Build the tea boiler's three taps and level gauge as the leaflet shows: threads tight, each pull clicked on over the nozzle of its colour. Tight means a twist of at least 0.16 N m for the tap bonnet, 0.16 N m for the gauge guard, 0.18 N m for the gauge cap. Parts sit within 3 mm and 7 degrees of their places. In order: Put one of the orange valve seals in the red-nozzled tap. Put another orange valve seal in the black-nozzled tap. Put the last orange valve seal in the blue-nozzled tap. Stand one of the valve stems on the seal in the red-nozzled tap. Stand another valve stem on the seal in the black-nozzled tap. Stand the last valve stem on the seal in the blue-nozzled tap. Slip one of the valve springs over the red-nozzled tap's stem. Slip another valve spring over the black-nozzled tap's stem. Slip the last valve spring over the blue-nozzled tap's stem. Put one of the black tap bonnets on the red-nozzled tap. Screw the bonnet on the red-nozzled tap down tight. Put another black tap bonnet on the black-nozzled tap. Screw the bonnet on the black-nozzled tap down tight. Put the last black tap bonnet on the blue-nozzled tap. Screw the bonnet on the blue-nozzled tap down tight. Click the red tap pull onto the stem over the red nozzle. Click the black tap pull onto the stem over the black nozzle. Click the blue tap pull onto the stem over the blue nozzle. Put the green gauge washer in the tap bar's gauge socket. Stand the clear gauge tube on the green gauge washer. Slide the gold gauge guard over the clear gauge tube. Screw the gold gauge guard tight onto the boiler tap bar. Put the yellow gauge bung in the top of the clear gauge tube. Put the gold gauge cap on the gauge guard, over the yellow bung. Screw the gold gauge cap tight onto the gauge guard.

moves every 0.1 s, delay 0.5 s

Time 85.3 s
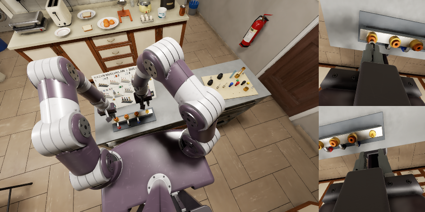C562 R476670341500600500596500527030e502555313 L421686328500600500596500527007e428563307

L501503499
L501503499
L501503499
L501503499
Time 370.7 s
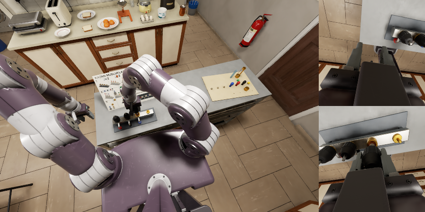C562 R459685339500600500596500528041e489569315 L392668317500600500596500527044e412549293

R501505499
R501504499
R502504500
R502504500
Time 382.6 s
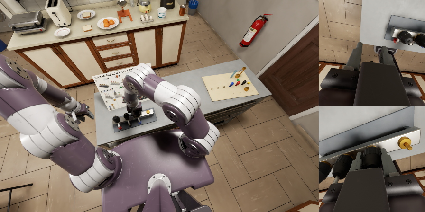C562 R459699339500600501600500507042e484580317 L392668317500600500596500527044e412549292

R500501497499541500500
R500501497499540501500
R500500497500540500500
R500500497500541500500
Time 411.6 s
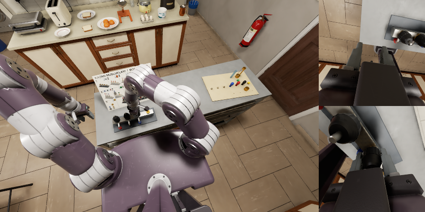C562 R459701339500600499512501599042e484581318 L392668317500600500596500527044e412549292

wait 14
R501500499500505500500
R501500499500520500500
R502499499500533500500
R502499499500539500500
R502499499500540500500
R502499500500539500500
R502499500500539500500
R501499500500539500500
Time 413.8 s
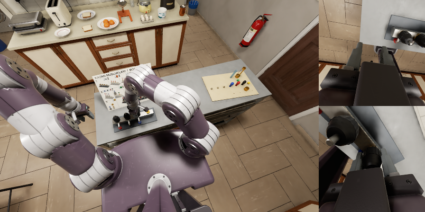C562 R459701339500600499525501597042e484581318 L392668317500600500596500527044e412549293

R501499500500539500500
R501500501500536500497
R501500501500527501497
R501499499500490500500
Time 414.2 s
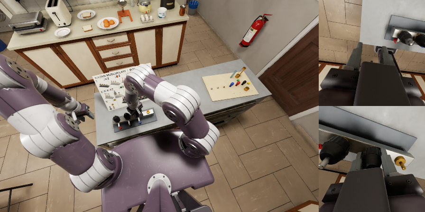C562 R459701339500600500575501566042e485581318 L392668317500600500596500527044e412549292

hold
hold
hold
R502499499500499500497
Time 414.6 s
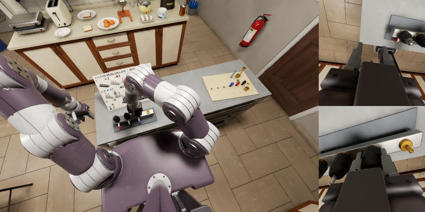C562 R459701339500600500599500516042e485581319 L392668318500600500596500527044e412549293

R501499499500500500523
hold
hold
hold
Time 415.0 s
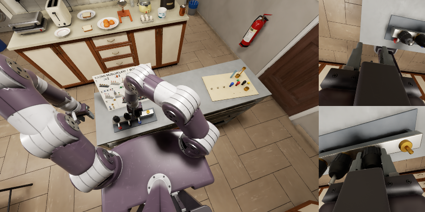C562 R459701338500600500597500523041e484581318 L392668317500600500596500527044e412549292

hold
hold
hold
hold
hold
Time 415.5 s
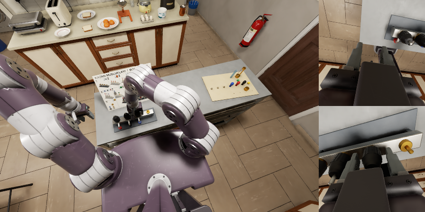C562 R459701338500600500597500523064e484581318 L392668317500600500596500527044e412549293

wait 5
R501499499500495500500
R501499499500483500500
R501499499500474500500
R501499499500470501500
R501499499500469501500
R501499499501470500500
R501499499501470500500
R501500499500470500500
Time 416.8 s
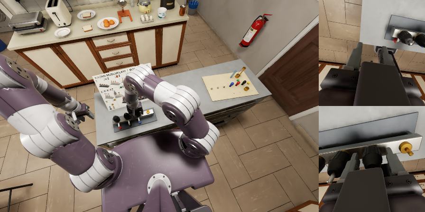C562 R459701338500600500594500535064e484581318 L392668317500600500596500527044e412549293

R502500500500470500500
R501499500500474500500
R501499499500486500500
R501499499
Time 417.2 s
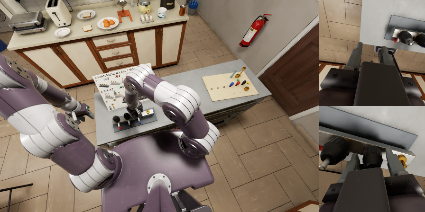C562 R459700338500600500569500573064e484581318 L392668317500600500596500527044e412549293

hold
hold
hold
hold
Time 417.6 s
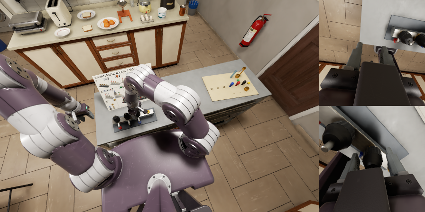C562 R459701338500600500531500595064e484581318 L392668317500600500596500527044e412549293

hold
R501499499500500500497
hold
R501499499500500500497
hold
R501499500500500501497
hold
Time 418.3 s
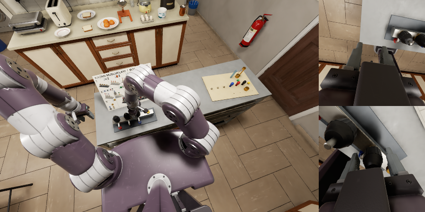C562 R459701338500600500528500596064e484581318 L392668317500600500596500527044e412549293

R501499499501500500497
hold
R501500499500500500497
hold
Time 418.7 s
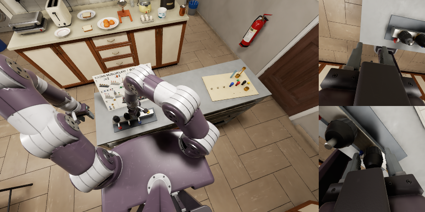C562 R459701338500600500528500596058e484581318 L392668317500600500596500527044e412549293

R501499500500500500497
hold
R501499499500500500497
hold
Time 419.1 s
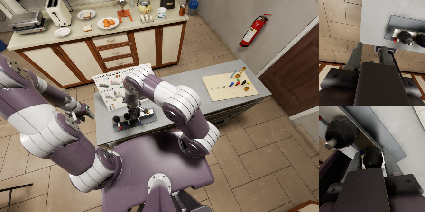C562 R459700338500600501528500596052e484581318 L392668317500600500596500527044e412549293

R501499498500500500497
hold
R501499498500500500497
R502499499
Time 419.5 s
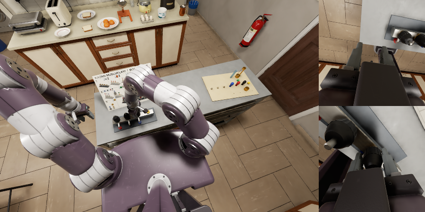C562 R459701338500600500528500596046e484581318 L392668317500600500596500527044e412549292

R502499499500500500497
hold
hold
hold
R501499499
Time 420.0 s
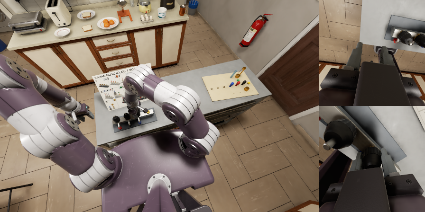C562 R459701338500600500528500596042e484581318 L392668317500600500596500527044e412549292

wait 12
R501499499500502500500
R501499499500506500500
R501499499500510500500
R501499499500498500500
hold
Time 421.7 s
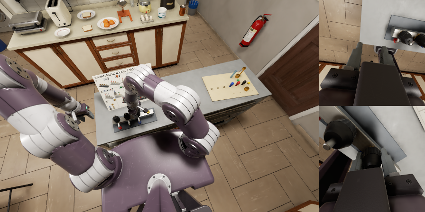C562 R459701339500600500528500596042e484581318 L392668317500600500596500527044e412549292

hold
hold
hold
R502499499500499500522
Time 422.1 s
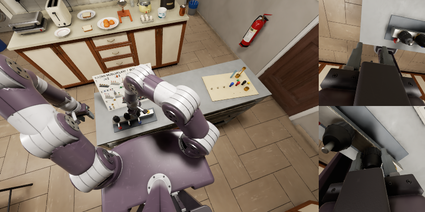C562 R459701339500600500535500594042e484581318 L392668317500600500596500527044e412549292

hold
hold
hold
hold
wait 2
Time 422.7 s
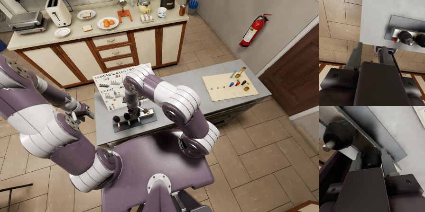C562 R459701339500600500531500595044e484581318 L392668317500600500596500527044e412549292

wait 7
R501489499500503500500
R501476499500507500503
R501465499500510500500
R502459499500512500497
R506462500500513500500
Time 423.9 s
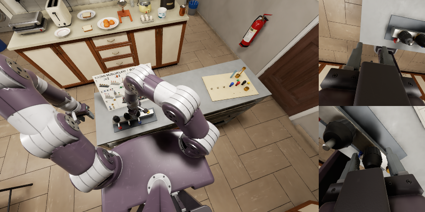C562 R459701339500600500530500595064e484581318 L392668317500600500596500527044e412549293

R511469502500514500497
R517480504499515500500
R522489506499516500497
R523493507500517499500
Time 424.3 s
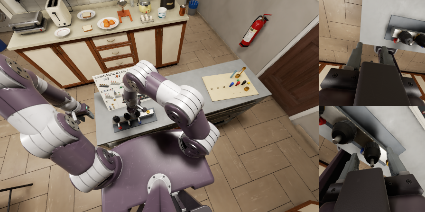C562 R459691339500600500539500592067e487574316 L392668317500600500596500527044e412549292

R523493507500517499497
R524493506500516500500
R524492505500516500497
R524493506500516499500
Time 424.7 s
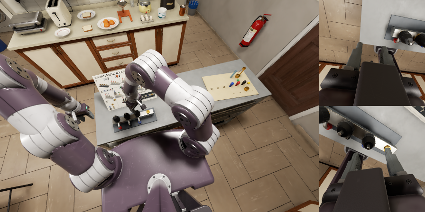C562 R463678340499600500557500582061e493563314 L392668318500600500596500527044e412549293

R524493506500516499497
R524493506500517500500
R524493507500517500497
R526494507500514500500
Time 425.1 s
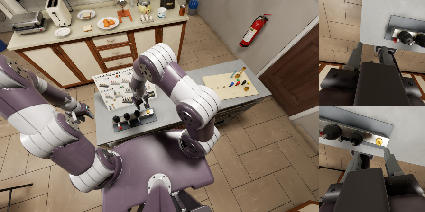C562 R473675343499600500576500565055e499559315 L392668317500600500596500527044e412549293

R529495507500512499500
R536497509500507499500
R541499511
R536499509
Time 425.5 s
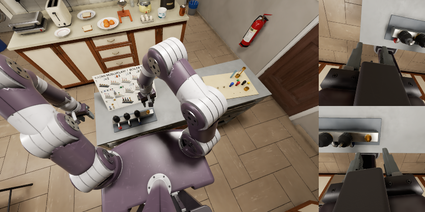C562 R483672346499600500590501544049e506556316 L392668317500600500596500527044e412549293

R525499506500500499503
R513500503
hold
R500499500501499500497
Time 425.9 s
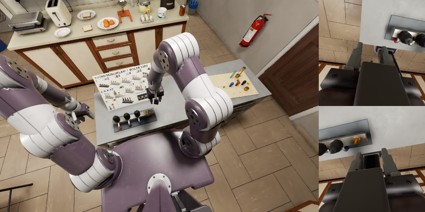C562 R495670350499600500596501527046e514554318 L392668318500600500596500527044e412549293

hold
R501499499500500500500
hold
hold
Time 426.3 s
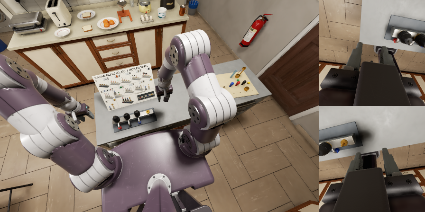C562 R506671353500600500596501527049e519553320 L391668317500600500596500527044e411549292

B500499500
R501500499500500500503 B500495500
B500489500
R503500500500500500497 B500483500
B500478500
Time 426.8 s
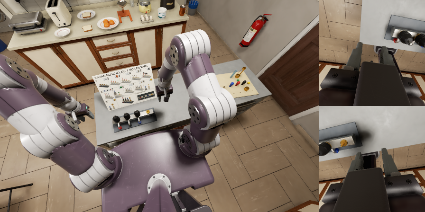C562 R506670353500600500596500527046e520553320 L392668317500600500596500527044e412549293

B500472500
R501499499 B501467500
B501462501
B500457501
